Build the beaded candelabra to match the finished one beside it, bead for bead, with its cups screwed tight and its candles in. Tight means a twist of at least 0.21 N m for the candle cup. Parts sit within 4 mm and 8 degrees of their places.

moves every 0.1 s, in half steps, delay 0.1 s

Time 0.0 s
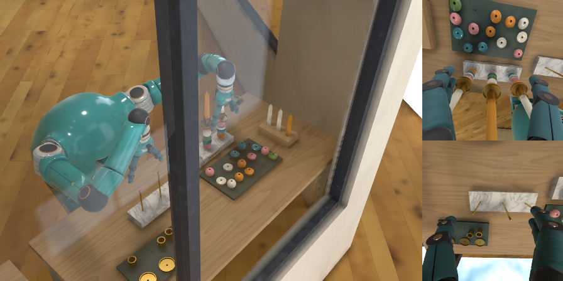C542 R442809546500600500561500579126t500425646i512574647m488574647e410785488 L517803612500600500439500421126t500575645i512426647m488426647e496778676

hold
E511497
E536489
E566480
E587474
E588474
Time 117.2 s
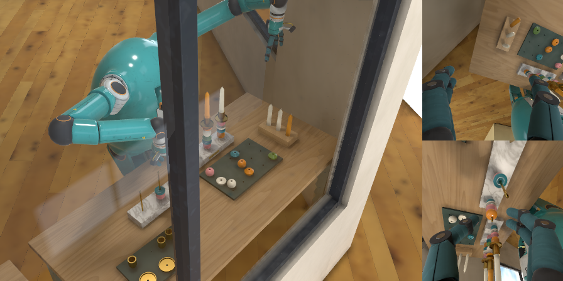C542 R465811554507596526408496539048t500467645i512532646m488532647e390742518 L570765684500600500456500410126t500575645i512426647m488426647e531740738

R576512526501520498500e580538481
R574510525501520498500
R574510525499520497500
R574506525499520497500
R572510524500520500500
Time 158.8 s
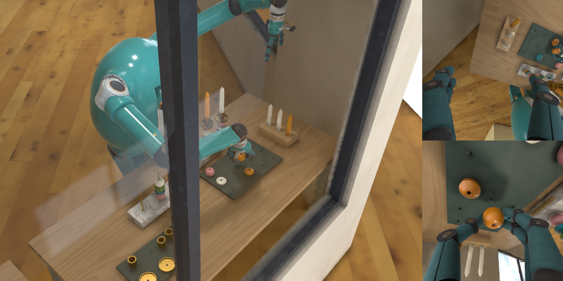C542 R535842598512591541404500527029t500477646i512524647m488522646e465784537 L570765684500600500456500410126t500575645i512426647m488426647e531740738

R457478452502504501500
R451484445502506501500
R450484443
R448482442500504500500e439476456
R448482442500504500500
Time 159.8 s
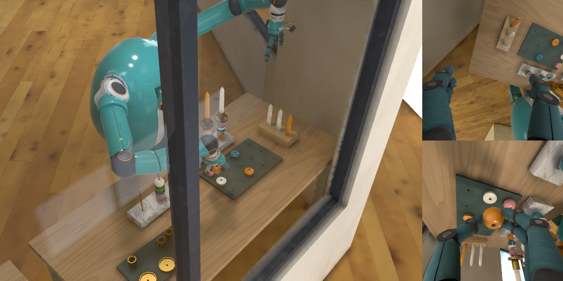C542 R508831567515590540407500536029t500477646i512524647m488522646e432774516 L570765684500600500456500410126t500575645i512426647m488426647e531740738

R446482440500504500500
R446482440500504500500e430460489
R446484440499504502500
R448484442499504502500
R448484442500506500500
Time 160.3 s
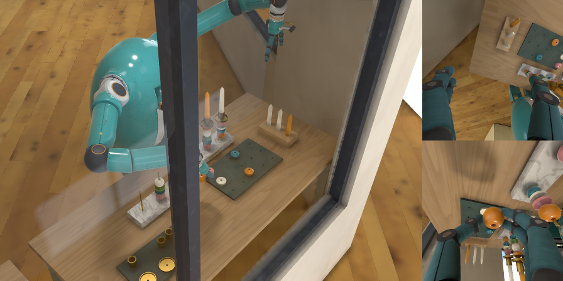C542 R493826551517591539408500540029t500477646i512524647m488522646e413764512 L570765684500600500456500410126t500575645i512426647m488426647e531740739

R448482442500506500500
R450484443500504500500
R450486443499504502500
R448484447499506502500
R444484454500506500500
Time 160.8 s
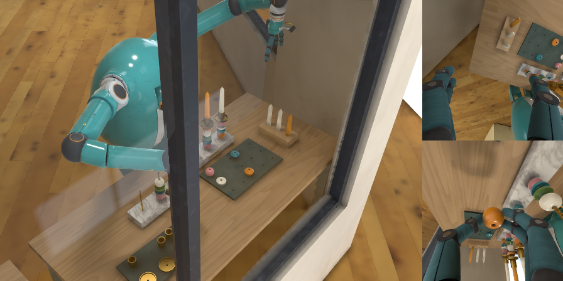C542 R479822535519591538410500544029t500477646i512524647m488521646e396754514 L570765684500600500456500410126t500575645i512426647m488426647e531740738

R438484464500508500500
R430484481500510500500
R425482496502510501500
R422480505501512503500
R423480510499512502500e450430555
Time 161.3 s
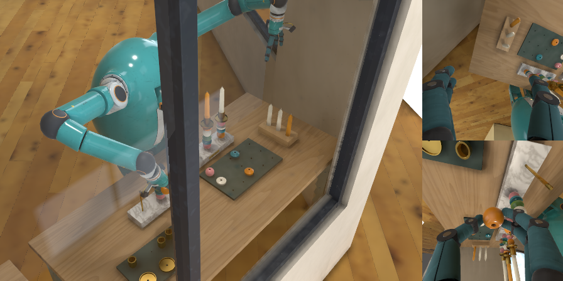C542 R460817529522590536415500552029t500477646i512524647m488521646e382737522 L570765684500600500456500410126t500575645i512426647m488426647e531740738

R427482509500512500500e442458552
R434486507500512500500e436484546
R439490507500510500500e440498541
R447496507502508501500e448504535
R462506506501506503500e467508523
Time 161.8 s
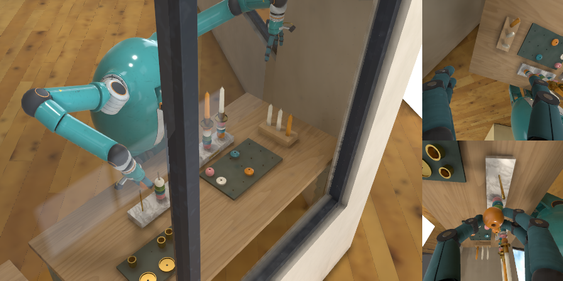C542 R442813531526591533421500561029t500477646i512524647m488521646e366727536 L570765684500600500456500410126t500575645i512426647m488426647e531740739

R478510503
R491510501500502500500e490508505
R498508499
hold
hold
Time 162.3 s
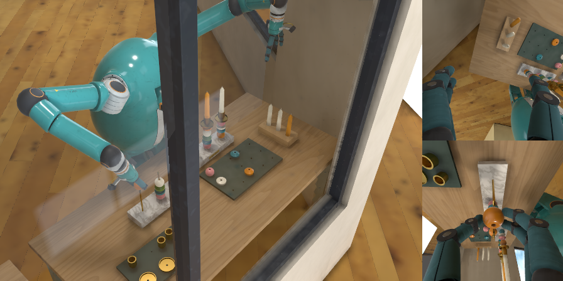C542 R438815532527591533423500564029t500477646i512524647m488521646e361729539 L570765684500600500456500410126t500575645i512426647m488426647e531740738

hold
R499500502500504500500
R497500501500510500500
R497502501500518500500
R499502504500522500500
R498502506500526500500
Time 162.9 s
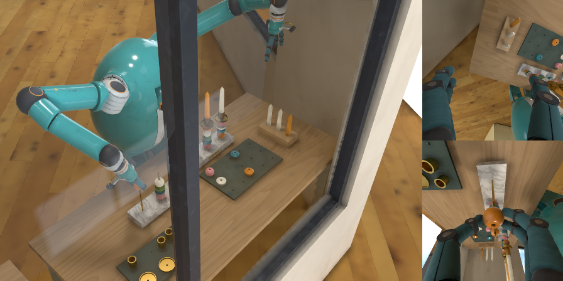C542 R438816532529591531428500569029t500477646i512524647m488521646e360728540 L570765684500600500456500410126t500575645i512426647m488426647e531740738

R497502503500526500500
R497502503500518500500
R499502502500512500500
hold
hold
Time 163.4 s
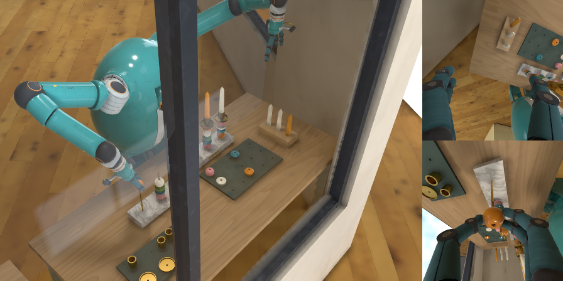C542 R437816533534591525443500582029t500477646i512524647m488521646e358726544 L570765684500600500456500410126t500575645i512426647m488426647e531740738

hold
R501502498
R501506498
R500508500
R500508500
hold
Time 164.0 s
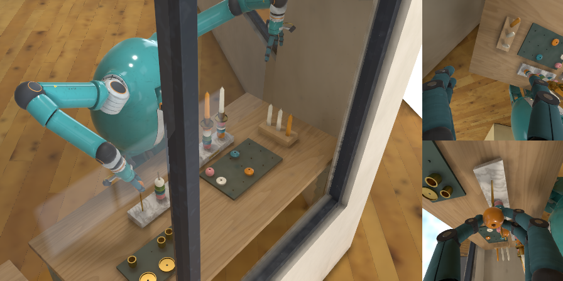C542 R437818533535591524443500582029t500477646i512524647m488521646e358726544 L570765684500600500456500410126t500575645i512426647m488426647e531740738

hold
hold
R500502500
R500506500
R500510500
R500512500
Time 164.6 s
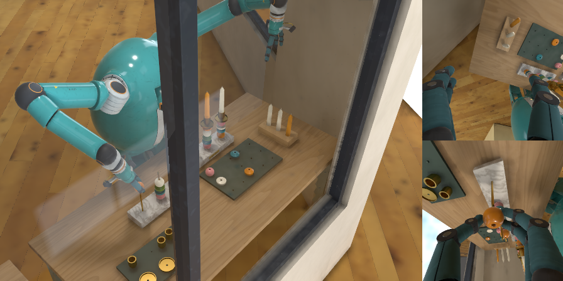C542 R437819533534591524443500582029t500477646i512524647m488521646e359726543 L570765684500600500456500410126t500575645i512426647m488426647e531740738

R500512500
R500510500
R500510500
R500510500
R500510500
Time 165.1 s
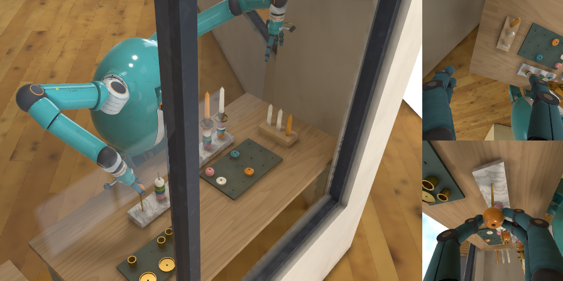C542 R437822533534591525443499582029t500477646i512524647m488521646e360726541 L570765684500600500456500410126t500575645i512426647m488426647e531740738

R500510500
R500512500
R500512500
R500510500
R498510499
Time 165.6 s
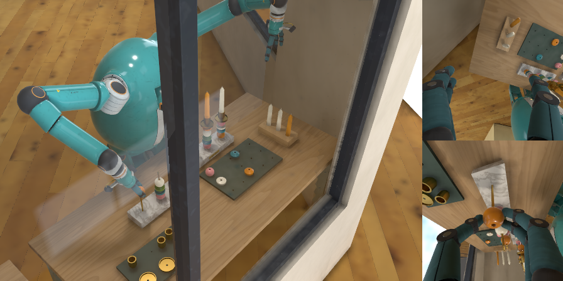C542 R438825533535591524443500582029t500477646i512524647m488521646e361727540 L570765684500600500456500410126t500575645i512426647m488426647e531740738

R498510499
R501512498
R501512498
R498510499
R498510499
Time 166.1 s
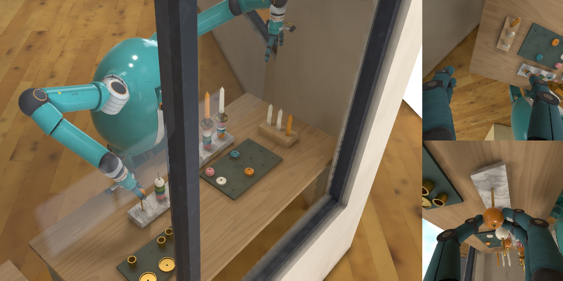C542 R438828533535591525443499582029t500477646i512524647m488521646e363728538 L570765684500600500456500410126t500575645i512426647m488426647e531740738

R500512500
R501512498
R499510497
R498510499
R498512499
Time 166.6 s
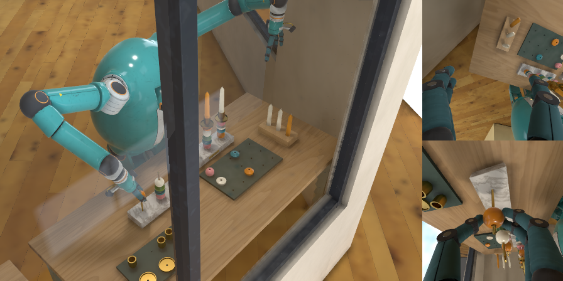C542 R438831533535591524443500582029t500477646i512524647m488522646e364729536 L570765684500600500456500410126t500575645i512426647m488426647e531740738

R500512500
R500510500
R498510499
R498510499
R500512500
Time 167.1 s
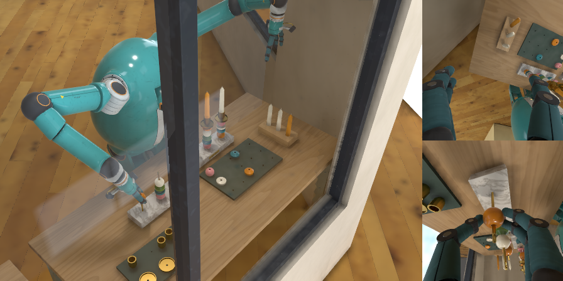C542 R437834533535591524443500582029t500477646i512524647m488522646e365730535 L570765684500600500456500410126t500575645i512426647m488426647e531740738

R500512500
R500512500
R498510499
R498510499
R500510500
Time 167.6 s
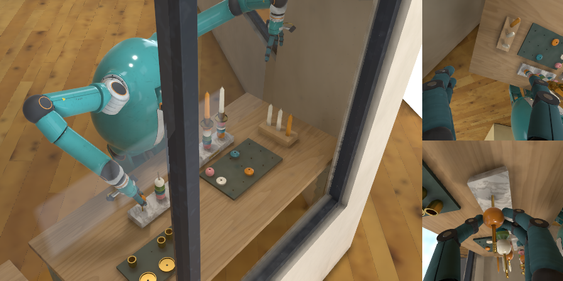C542 R437837533535591524443500582029t500477646i512524647m488522646e367731533 L570765684500600500456500410126t500575645i512426647m488426647e531740738

R500512500
R498512499
R498510499
R500510500
R501512498
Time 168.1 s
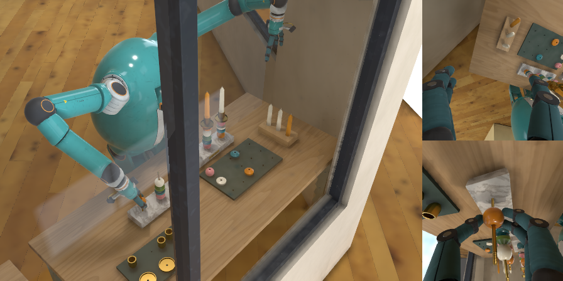C542 R437840533535591524443500582029t500477646i512524647m488522646e368732531 L570765684500600500456500410126t500575645i512426647m488426647e531740738

R501512498
R500510500
R498510499
R498510499
R500512500
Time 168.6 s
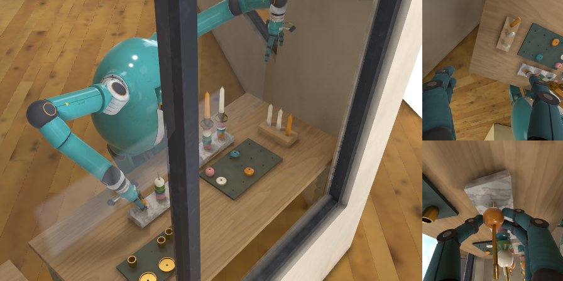C542 R437844533535591524443500582029t500477646i512524647m488522646e370733529 L570765684500600500456500410126t500575645i512426647m488426647e531740738

R500512500
R500510500
R500510500
R498512499
R498512499
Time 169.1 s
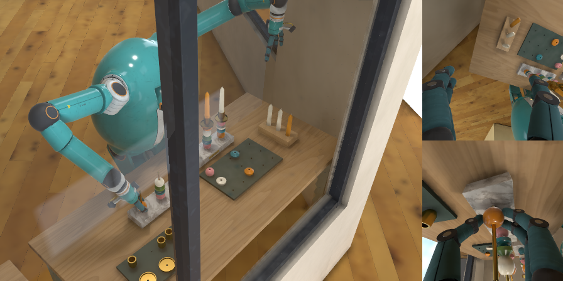C542 R438847533534591524443500582029t500477646i512524647m488522646e372735528 L570765684500600500456500410126t500575645i512426647m488426647e531740738

R500510500
R500508500
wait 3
Rt500505499i500495499m500497500
Rt500501500i500499500m500500501
Rt500498500i500502500m500502500
Rt500497500i500503500m500503500
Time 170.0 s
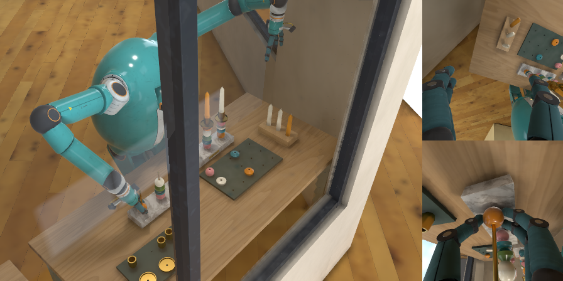C542 R437849533534591524443500582030t500477646i512524647m488522647e373736527 L570765684500600500456500410126t500575645i512426647m488426647e531740738

Rt500496499i500504499m500504499
Rt500492500i500507500m500508500
Rt500493500i500506500
Ri500504500
Rm500503500
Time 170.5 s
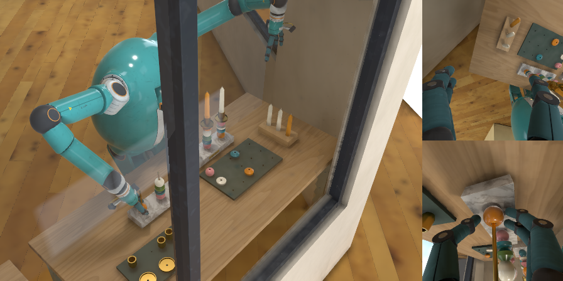C542 R437849533534591524443500582044t500469646i512531647m488529647e373736527 L570765684500600500456500410126t500575645i512426647m488426647e531740738

hold
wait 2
R500492500
R498482499
R500470500
R501456498
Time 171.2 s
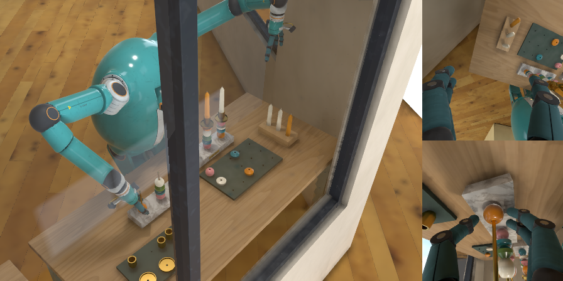C542 R437847533534591524443500582048t500467646i512532647m488532647e372735528 L570765684500600500456500410126t500575645i512426647m488426647e531740738

R501442498
R502434501
R501432503
R501432503
R506438500
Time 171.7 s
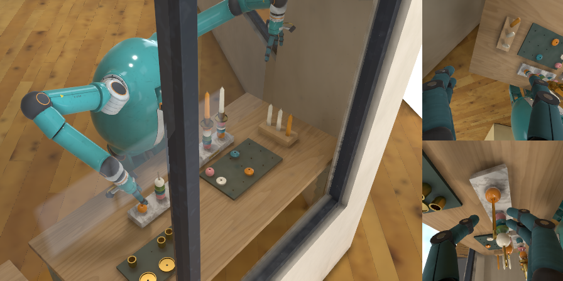C542 R438831533534591524443500582048t500467646i512533647m488532647e364728536 L570765684500600500456500410126t500575645i512426647m488426647e531740738

R513444498499500502500
R527456494
R541472491499502504500
R558488490498502506500
R570502488496502505500
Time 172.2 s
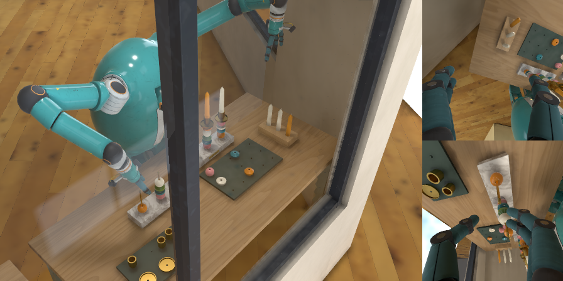C542 R443817532533592523444500583048t500467646i512533647m488532647e362727539 L570765684500600500456500410126t500575645i512426647m488426647e531740738

R577506486496502507500
R578506486496502507500
R578508488494502506500
R575510491494502504500
R571510503496500505500
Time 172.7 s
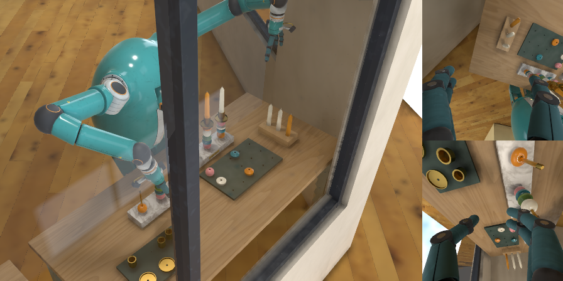C542 R464819528527594519445499583048t500467646i512533647m488532647e379736524 L570765684500600500456500410126t500575645i512426647m488426647e531740738

R565508513496500505500
R562508529
R560512541497502501500
R559514550e567528483
R559514551497500501500
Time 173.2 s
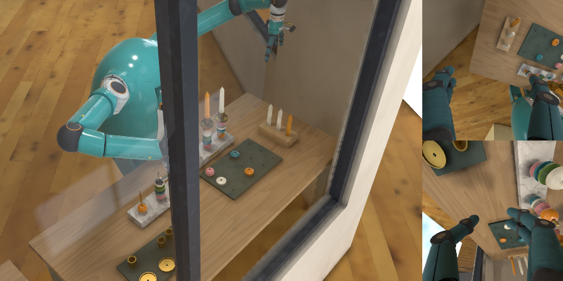C542 R482821533524596516446499584048t500467646i512533647m488532647e396746515 L570765684500600500456500410126t500575645i512426647m488426647e531740738

R559514551
R557514551499500502500
R555512550499500502500
R557512551
R557512551499500502500e577520509
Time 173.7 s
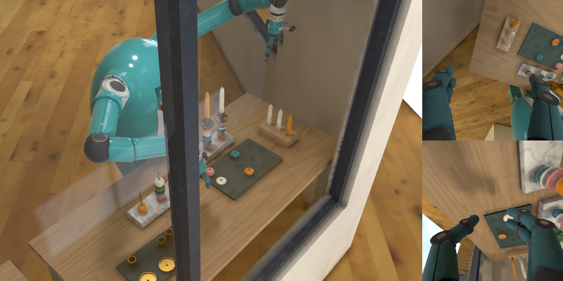C542 R498825547522596515446499584048t500467646i512533647m488532647e417754513 L570765684500600500456500410126t500575645i512426647m488426647e531740738

R556514553
R556514553497502501500
R557516551
R555512550
R554514552499500502500
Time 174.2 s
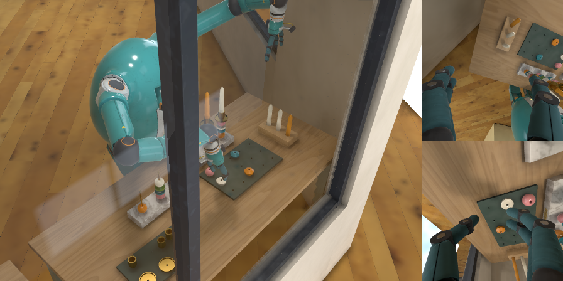C542 R514829562520597513446500584048t500467646i512533647m488532647e438760517 L570765684500600500456500410126t500575645i512426647m488426647e531740738

R557514551
R559510551497500501500e569510540
R558510553
R558510553
R555516550499500502500
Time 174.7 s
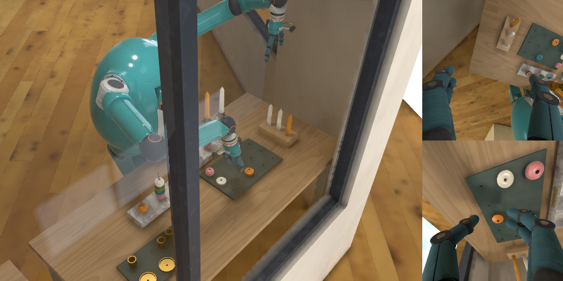C542 R530832576519597512446500584048t500467646i512533647m488532647e458765527 L570765684500600500456500410126t500575645i512426647m488426647e531740738

R554514548
R545518541498502499500
R534526530498502499500
R521534518500500500500
R512540508
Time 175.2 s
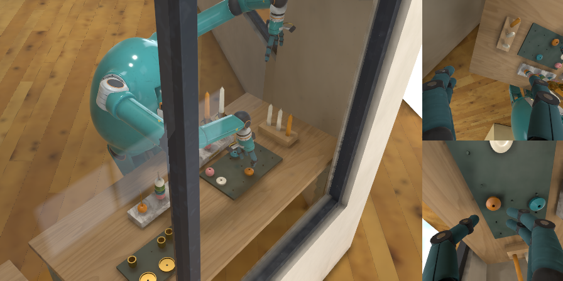C542 R543838588517598511447500585048t500467646i512533647m488532647e471769540 L570765684500600500456500410126t500575645i512426647m488426647e531740738

R505540504e506516508
R500534500
R500524500
R500516500
hold
